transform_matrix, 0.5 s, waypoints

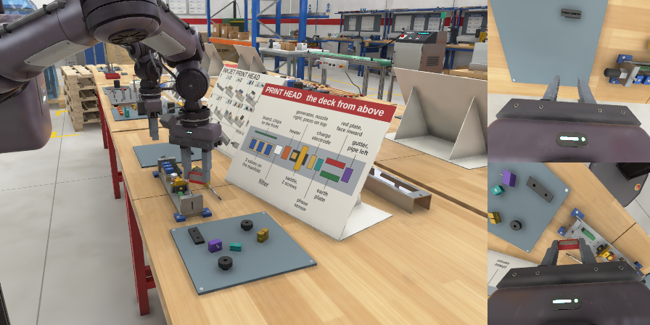R 439 -184 1000, 0 0 -100, -68 73 0, 39. L 413 245 987, 0 0 -100, 0 -100 0, 36. Base. Camera 230 -995 1329, 35 87 -34, 93 -37 0
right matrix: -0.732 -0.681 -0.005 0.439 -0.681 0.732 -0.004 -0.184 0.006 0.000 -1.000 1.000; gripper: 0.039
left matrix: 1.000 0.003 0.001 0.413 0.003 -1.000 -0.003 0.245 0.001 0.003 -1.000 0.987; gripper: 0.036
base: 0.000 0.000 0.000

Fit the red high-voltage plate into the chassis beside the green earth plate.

right matrix: -0.999 -0.040 -0.007 0.432 -0.040 0.999 -0.001 -0.140 0.007 0.000 -1.000 0.961; gripper: 0.029
left matrix: 1.000 0.003 0.001 0.413 0.003 -1.000 -0.004 0.245 0.001 0.004 -1.000 0.986
